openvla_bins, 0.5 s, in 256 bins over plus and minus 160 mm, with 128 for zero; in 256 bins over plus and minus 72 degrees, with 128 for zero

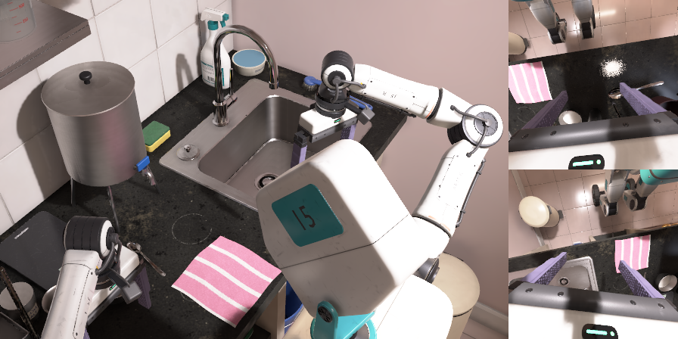R 146 2 1322, -7 76 64, -79 35 -50, 128. L -246 289 1068, 2 72 69, -55 58 -59, 128. Camera 1971, -1 -72 -69

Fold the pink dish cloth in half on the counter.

132 153 159 111 153 160 255 128 128 128 128 128 128 255
